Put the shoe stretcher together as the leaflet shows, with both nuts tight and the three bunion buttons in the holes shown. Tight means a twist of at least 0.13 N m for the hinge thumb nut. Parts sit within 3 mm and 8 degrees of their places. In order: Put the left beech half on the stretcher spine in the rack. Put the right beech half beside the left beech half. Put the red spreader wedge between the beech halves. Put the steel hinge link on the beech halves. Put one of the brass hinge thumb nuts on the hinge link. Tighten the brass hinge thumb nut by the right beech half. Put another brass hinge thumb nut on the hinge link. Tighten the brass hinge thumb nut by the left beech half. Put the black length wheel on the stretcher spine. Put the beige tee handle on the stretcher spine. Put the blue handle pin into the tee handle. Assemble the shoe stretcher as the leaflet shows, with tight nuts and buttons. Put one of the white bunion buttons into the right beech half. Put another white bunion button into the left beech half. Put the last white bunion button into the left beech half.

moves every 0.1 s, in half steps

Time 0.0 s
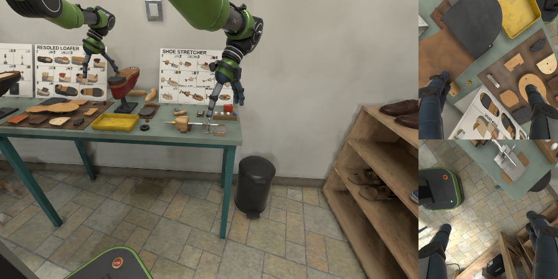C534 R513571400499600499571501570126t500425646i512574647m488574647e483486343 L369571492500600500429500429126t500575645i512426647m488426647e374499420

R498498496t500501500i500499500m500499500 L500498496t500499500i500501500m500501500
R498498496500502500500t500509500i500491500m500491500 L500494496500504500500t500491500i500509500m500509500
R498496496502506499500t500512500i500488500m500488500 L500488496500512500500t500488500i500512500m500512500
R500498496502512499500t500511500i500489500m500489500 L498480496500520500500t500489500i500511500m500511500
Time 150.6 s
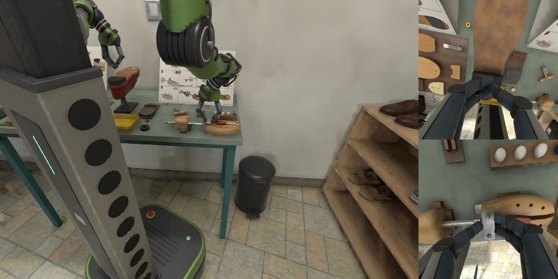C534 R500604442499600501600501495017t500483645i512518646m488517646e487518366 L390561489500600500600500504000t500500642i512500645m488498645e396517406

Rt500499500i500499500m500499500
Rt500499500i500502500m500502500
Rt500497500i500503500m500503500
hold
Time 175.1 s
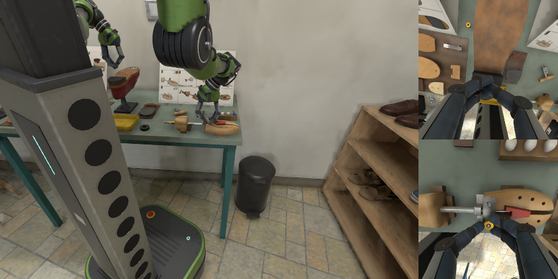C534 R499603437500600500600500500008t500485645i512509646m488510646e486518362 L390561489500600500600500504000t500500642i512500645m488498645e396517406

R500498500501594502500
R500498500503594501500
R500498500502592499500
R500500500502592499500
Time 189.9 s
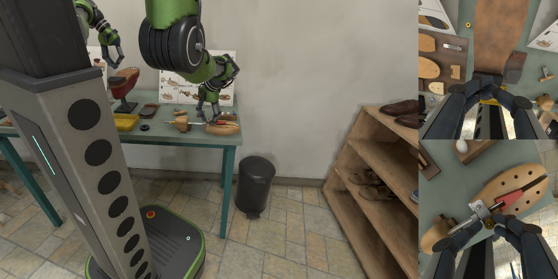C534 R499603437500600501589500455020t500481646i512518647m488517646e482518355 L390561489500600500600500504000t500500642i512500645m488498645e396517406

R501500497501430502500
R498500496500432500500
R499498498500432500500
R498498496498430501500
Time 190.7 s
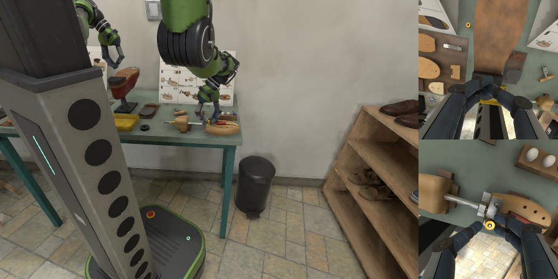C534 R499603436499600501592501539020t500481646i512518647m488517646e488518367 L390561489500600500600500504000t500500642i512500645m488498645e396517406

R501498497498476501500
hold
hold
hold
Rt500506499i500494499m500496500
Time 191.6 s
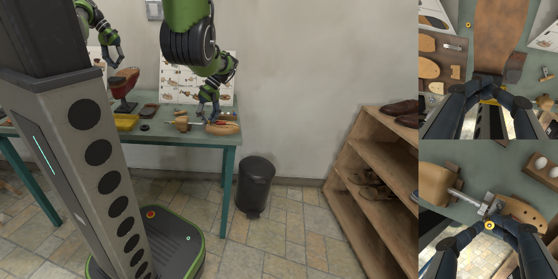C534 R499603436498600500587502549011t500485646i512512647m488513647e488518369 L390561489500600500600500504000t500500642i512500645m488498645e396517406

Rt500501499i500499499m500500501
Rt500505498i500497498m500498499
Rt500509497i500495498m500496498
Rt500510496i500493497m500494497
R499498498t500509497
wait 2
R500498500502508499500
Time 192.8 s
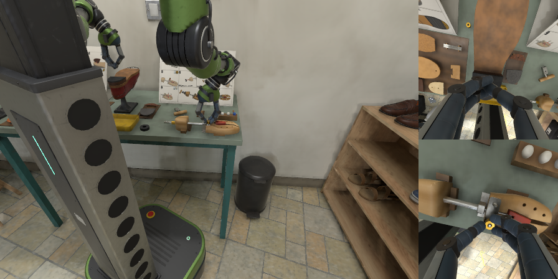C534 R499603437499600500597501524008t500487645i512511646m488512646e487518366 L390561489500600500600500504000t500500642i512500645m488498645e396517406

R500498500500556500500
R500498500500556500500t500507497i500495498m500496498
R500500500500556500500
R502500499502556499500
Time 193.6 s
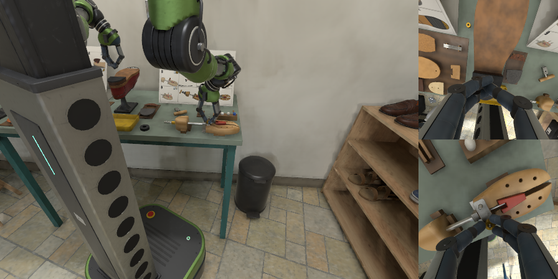C534 R499603438499600501590501456008t500487645i512511646m488513646e483518356 L390561489500600500600500504000t500500642i512500645m488498645e396517406

R498500496500554500500
R498500496502556499500m500495498
R498500496502556499500t500506498i500496499m500494498
R498500496502556499500t500507497i500495498
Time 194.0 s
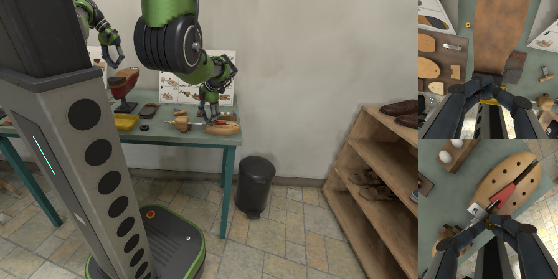C534 R500603438500600501569501428008t500487645i512511646m488513646e481517351 L390561489500600500600500504000t500500642i512500645m488498645e396517406

R499500498500556500500m500493497
R499500498500556500500
R499500498500554500500
R499498498502546499500
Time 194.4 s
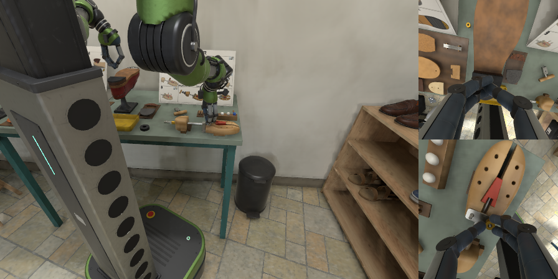C534 R500603438500600501541501409007t500488645i512510646m488513646e480517346 L390561489500600500600500504000t500500642i512500645m488498645e396517406

R499498498502528499500
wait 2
Rt500504499i500497499m500495498
hold
Rt500502499i500498499m500497499
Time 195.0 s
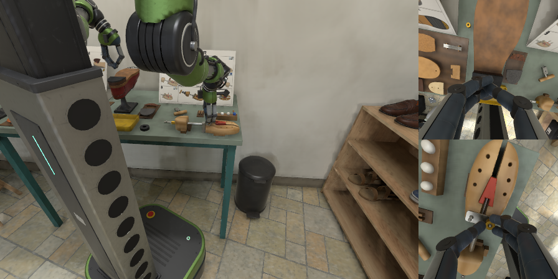C534 R500603438500600502533501406009t500487645i512511647m488514646e480516344 L390561489500600500600500504000t500500642i512500645m488498645e396517406

Rt500501500i500499500m500499500
Rt500499500i500501500m500501500
Rt500498500i500503500m500503500
Rt500497500i500504500m500503500
Ri500503500
Rm500502500
Rm500500499
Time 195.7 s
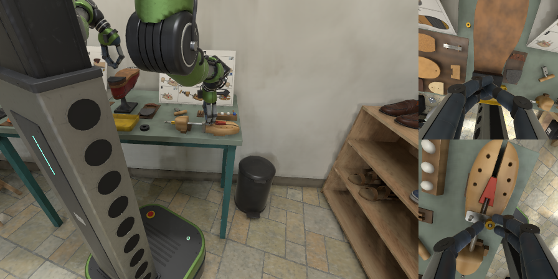C534 R500603438500600501533501406015t500484645i512515647m488517646e480516344 L390561489500600500600500504000t500500642i512500645m488498645e396517406

R499500498500490500500m500499500
R499500498500466500500m500499500
R499500498500446500500
R499500498500434500500
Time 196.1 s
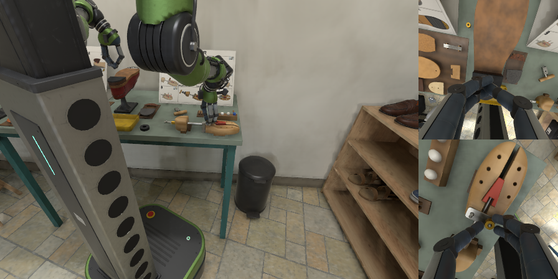C534 R500603438500600501553501415015t500484645i512515647m488516646e480517346 L390561489500600500600500504000t500500642i512500645m488498645e396517406

R499500498500430500500t500499500i500502500m500501500
R500498500500430500500
R499498498498430501500t500498500i500502500
R499498498498430501500
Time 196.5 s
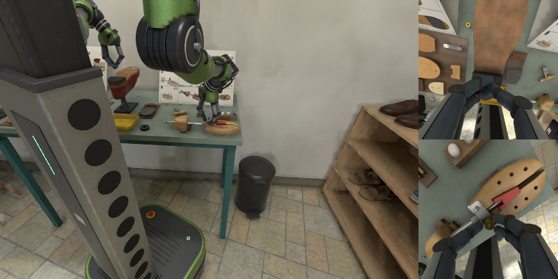C534 R499603438500600501584501446018t500482645i512517647m488517646e481518352 L390561489500600500600500504000t500500642i512500645m488498645e396517406

R499498498498430501500i500501500
R498498496500430500500
R499498498500432500500
R500500496498432501500
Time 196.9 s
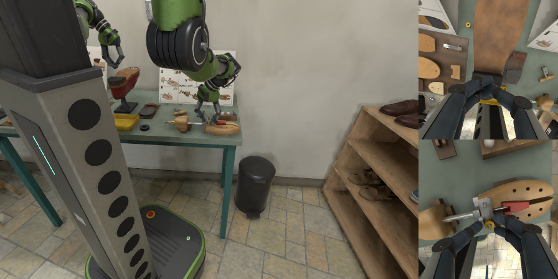C534 R499603437500600501599501486019t500482645i512517647m488517646e484518358 L390561489500600500600500504000t500500642i512500645m488498645e396517406

R501498497498430501500
R501500497498430501500
R501500497500430500500
R501498497500432500500
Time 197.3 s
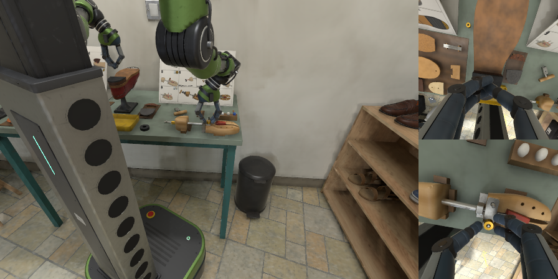C534 R499603436499600501596501530019t500482645i512517647m488517646e487518365 L390561489500600500600500504000t500500642i512500645m488498645e396517406

R498498496498442501500
R499498498498464501500
hold
hold
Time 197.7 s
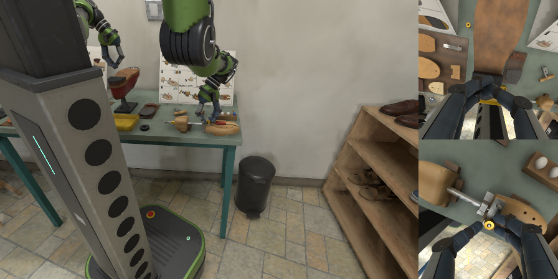C534 R499603436499600500587501549019t500482645i512517647m488517646e488518368 L390561489500600500600500504000t500500642i512500645m488498645e396517406

hold
Rt500503500i500497500m500498500
Rt500504500i500495500m500496500
Rt500504500
Rt500504500i500495500m500496500
Rt500499500i500495500m500496500
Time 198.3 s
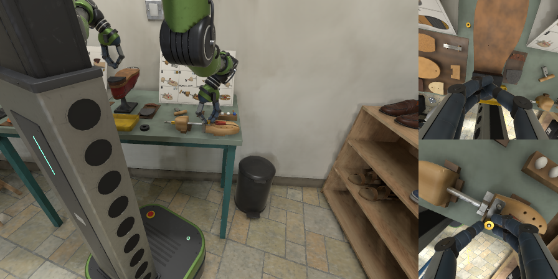C534 R499603436499600500587501549011t500485646i512512647m488513646e488518369 L390561489500600500600500504000t500500642i512500645m488498645e396517406

Rt500499500i500495500m500496500
Rt500501499i500499499m500501500
Rt500506498i500498498m500499499
R499500498500502500500t500509497i500496498m500497498
R499498498502518499500i500495498m500495498
R500498500502536499500
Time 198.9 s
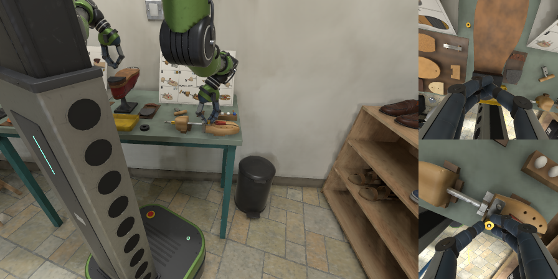C534 R499603436499600500589501546009t500486645i512511646m488512646e488518368 L390561489500600500600500504000t500500642i512500645m488498645e396517406

R500498500502550499500i500495498
R500500500500556500500
R499500498500556500500
R499500498500556500500
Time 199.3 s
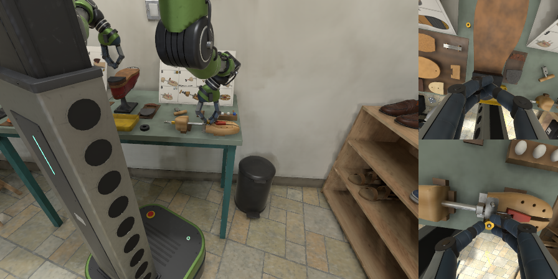C534 R499603437499600500599501515008t500486645i512511646m488512646e487518364 L390561489500600500600500504000t500500642i512500645m488498645e396517406

R499500498500556500500t500507497i500494498m500495498
R500500500500556500500
R499500498502556499500m500494498
R499498498502556499500
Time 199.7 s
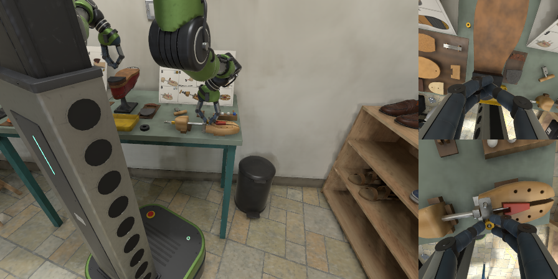C534 R499603437499600500598501481008t500487645i512511646m488512646e485518359 L390561489500600500600500504000t500500642i512500645m488498645e396517406

R499498498502556499500
R500498500503556501500
R499498498502554499500
R499498498500554500500
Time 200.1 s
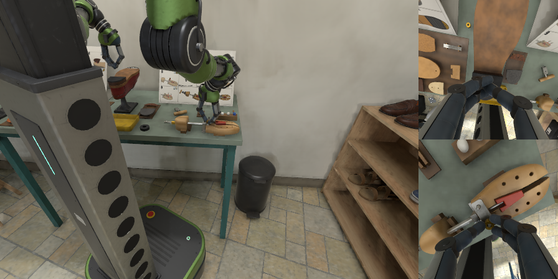C534 R499603438499600501586501448008t500487644i512511646m488512646e482518354 L390561489500600500600500504000t500500642i512500645m488498645e396517406

R499498498500556500500
R500498500500556500500
R500500500502556499500
R502500499502556499500
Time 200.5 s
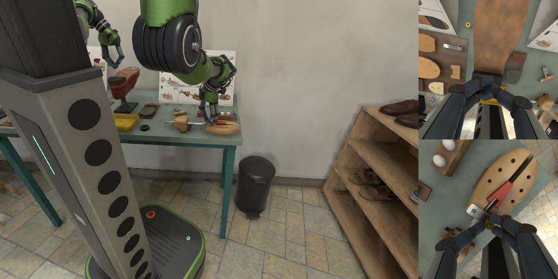C534 R500603438500600500563500422008t500487644i512511646m488512646e480517349 L390561489500600500600500504000t500500642i512500645m488498645e396517406

R501500497502556499500
R499498498502552499500
R499498498502538499500
hold
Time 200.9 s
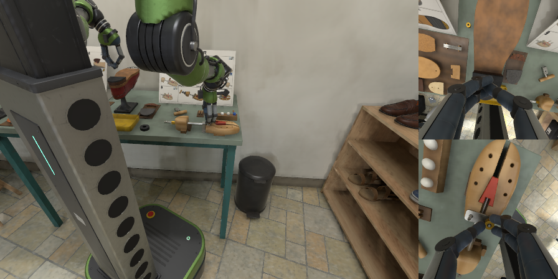C534 R500603438500600501535501406008t500487644i512511646m488512646e480516345 L390561489500600500600500504000t500500642i512500645m488498645e396517406

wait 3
Rt500504499i500497499m500497499
Rt500501500i500499500m500499500
Rt500499500i500501500m500501500
Rt500497500i500503500m500503500
Ri500503500m500503500
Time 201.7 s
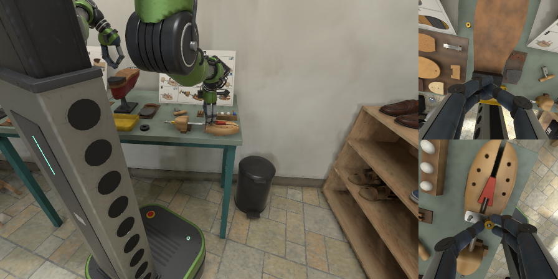C534 R500603438500600501533501406011t500485645i512512647m488513646e480516344 L390561489500600500600500504000t500500642i512500645m488498645e396517406

Rt500498500
hold
Ri500503500m500502500
R499500498500490500500t500499500
R499500498500466500500
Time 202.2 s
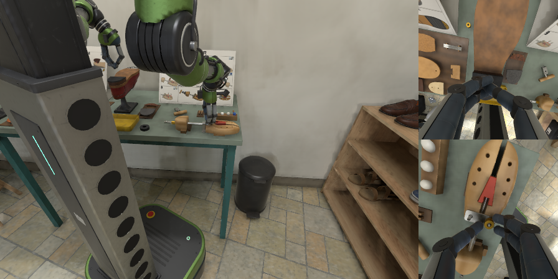C534 R500603438500600501536501407017t500483645i512516647m488517646e480516344 L390561489500600500600500504000t500500642i512500645m488498645e396517406

R500500500500446500500m500501500
R500498500500434500500
R499498498500430500500t500499501
R499498498500430500500
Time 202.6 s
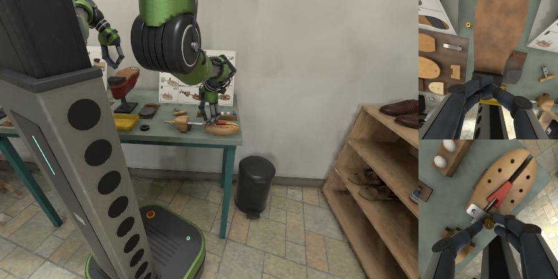C534 R499603438500600501570501429019t500482645i512517647m488517646e480517349 L390561489500600500600500504000t500500642i512500645m488498645e396517406

R499500498498430501500
R499500498498430501500
R499500498498430501500
R498500496500430500500
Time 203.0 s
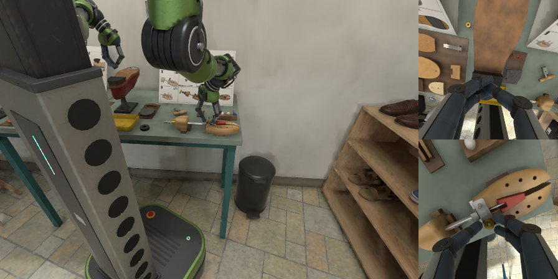C534 R499603437500600501594501465019t500481646i512517647m488517646e483518355 L390561489500600500600500504000t500500642i512500645m488498645e396517406

R499498498500430500500
R499498498498430501500
R502498499498432501500
R501500497498432501500
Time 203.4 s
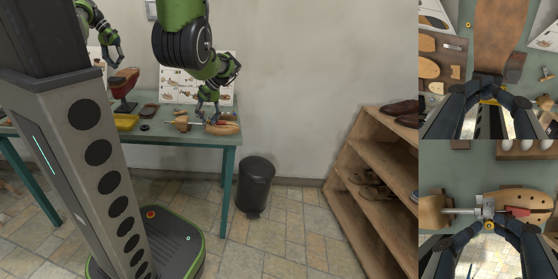C534 R499603437499600501600501508019t500481646i512517647m488517646e486518362 L390561489500600500600500504000t500500642i512500645m488498645e396517406

R500500496498432501500
R501498497500430500500
R500498496500442500500
R499498498500464500500
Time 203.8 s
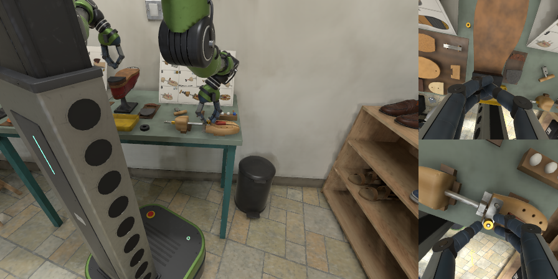C534 R500603436499600501589501546019t500481646i512517647m488517646e488518367 L390561489500600500600500504000t500500642i512500645m488498645e396517406

hold
hold
hold
Rt500504500i500496500m500497500
Rt500506500i500494500m500495500
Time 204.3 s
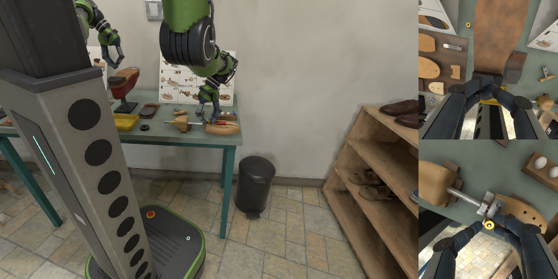C534 R499603436499600500587501549016t500483646i512516647m488516647e488518368 L390561489500600500600500504000t500500642i512500645m488498645e396517406

Rt500506500
Rt500506500i500494500m500495500
Rt500501499i500494499m500495500
Rt500503499i500498499m500499500
Rt500506497i500496498m500497498
Rt500510496i500494497m500496497
Rt500512495i500493497m500494497
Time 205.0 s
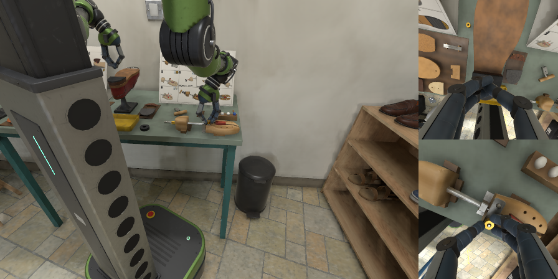C534 R499603436499600500587501549008t500487645i512511647m488511646e488518368 L390561489500600500600500504000t500500642i512500645m488498645e396517406

Rt500511496i500493497
R501498497500502500500
R501498497500518500500i500492497
R500498500500536500500
R500498500500550500500
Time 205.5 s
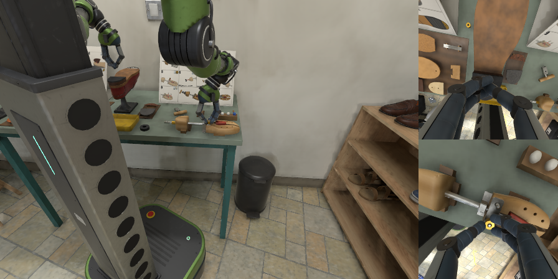C534 R499603436499600500593501536007t500487646i512511647m488511646e488518367 L390561489500600500600500504000t500500642i512500645m488498645e396517406

R500498500500554500500
R500498500500556500500
R500500500502556499500
R500500500502556499500
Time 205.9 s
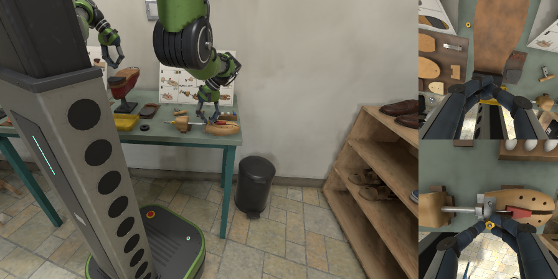C534 R499603437499600500600501503007t500487646i512511647m488511646e486518363 L390561489500600500600500504000t500500642i512500645m488498645e396517406

R500500500502556499500
R500500500501556502500
R500498500501556502500
R500498500500556500500
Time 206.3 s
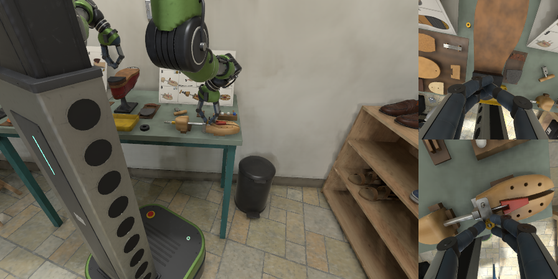C534 R499603437499600500595501468007t500487646i512511647m488511646e484518358 L390561489500600500600500504000t500500642i512500645m488498645e396517406

R500498500502556499500
R500500500502556499500
R499500498502554499500
R500500500500554500500
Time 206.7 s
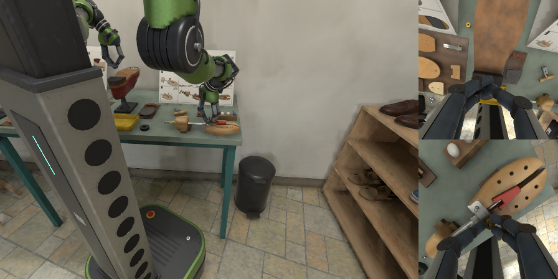C534 R499603438500600501578501438007t500487646i512511647m488512646e482518353 L390561489500600500600500504000t500500642i512500645m488498645e396517406

R500500500500556500500
R500500500500556500500
R499498498502556499500
R501498497502556499500
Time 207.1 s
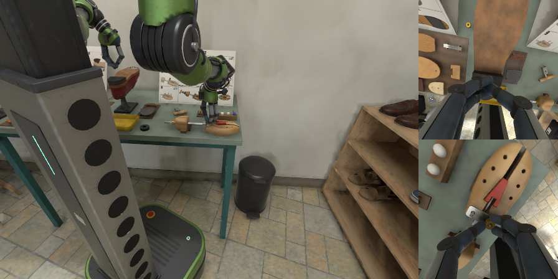C534 R500603438500600501552501415007t500488645i512511647m488512646e480517348 L390561489500600500600500504000t500500642i512500645m488498645e396517406

R501498497502554499500
R499498498502538499500
R499498498
hold
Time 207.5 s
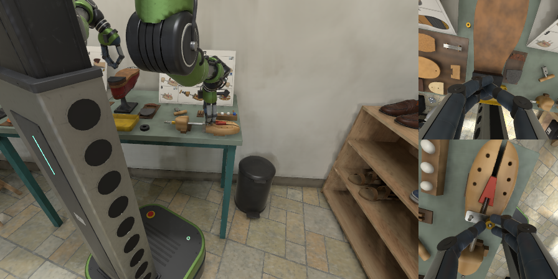C534 R500603438500600501533501406007t500488645i512511647m488512646e480516344 L390561489500600500600500504000t500500642i512500645m488498645e396517406

hold
Rt500507498i500493497m500496499
Rt500503499i500497499m500498500
Rt500499500i500501500m500501500
Rt500498500i500502500m500502500
Rt500497500i500503500m500503500
Rt500496500i500504500m500504500
Ri500504500m500504500
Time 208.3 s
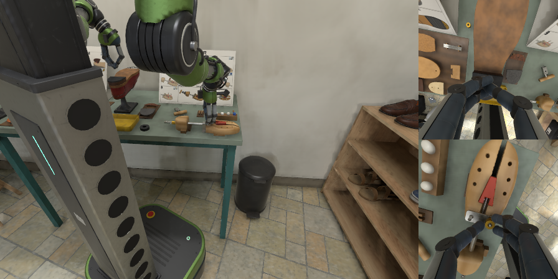C534 R500603438500600502533501406014t500484646i512515647m488515646e480516344 L390561489500600500600500504000t500500642i512500645m488498645e396517406

hold
Rm500501500
hold
R499500498500498500500i500500499
R499500498500478500500
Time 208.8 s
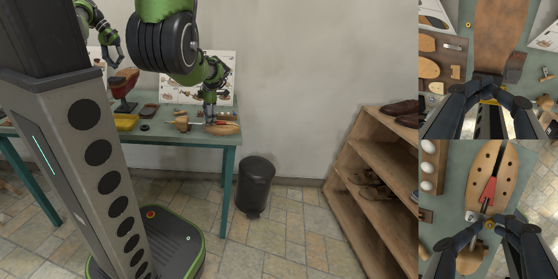C534 R500603438500600501534501406019t500482646i512517647m488517646e480516344 L390561489500600500600500504000t500500642i512500645m488498645e396517406

R499500498500456500500
R499498498500438500500
R499498498500432500500
R498498501500430500500
